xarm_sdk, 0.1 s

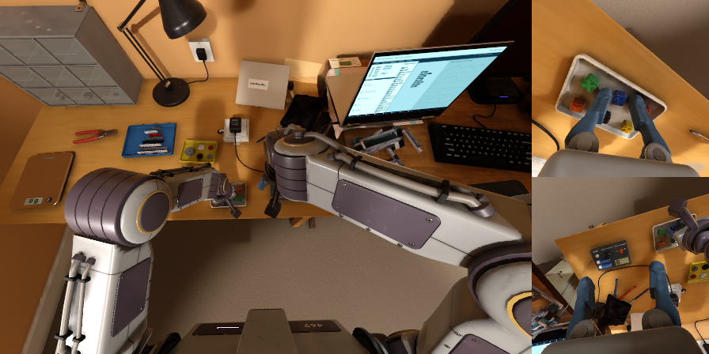R 366 -37 875, 0 0 -100, 0 100 0, 72. L 388 134 655, 0 -1 -100, -34 94 0, 23. Base. Camera 216 -1 1312, 36 -1 -93, -2 -100 0
right.set_servo_cartesian([365.8, -37.5, 874.7, 180.0, 0.0, -180.0])
right.set_gripper_position(850)
left.set_servo_cartesian([387.8, 133.5, 655.1, -179.7, -0.2, -160.0])
left.set_gripper_position(267)
base.move(0.0, 0.0, 0.0)

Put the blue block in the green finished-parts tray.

left.set_servo_cartesian([388.0, 133.2, 654.9, -179.7, -0.2, -160.0])
left.set_gripper_position(114)
